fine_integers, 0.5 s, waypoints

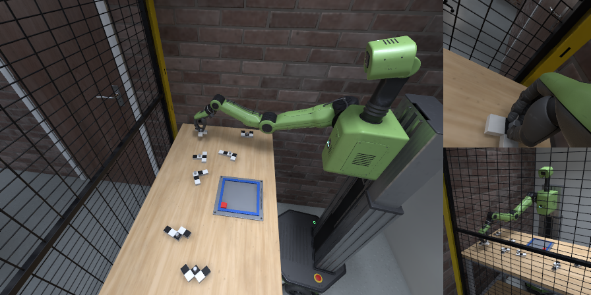R 763 -211 71, 0 0 -100, 99 -12 0, 6, tips 15 37 125, 24 57 125, 6 58 126, -10 40 63. Base. Camera 387 688 803, 20 -71 -67, -96 -27 0
76254,-21137,7064,23533,20799,47,608,1494,3657,12477,2360,5738,12527,625,5792,12568,-1002,4023,6285,0,0,0

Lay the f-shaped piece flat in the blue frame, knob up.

76363,-21021,7053,23529,20808,56,0,1505,4039,12385,2330,5589,12470,610,5493,12453,-1004,4023,6276,7,0,1213
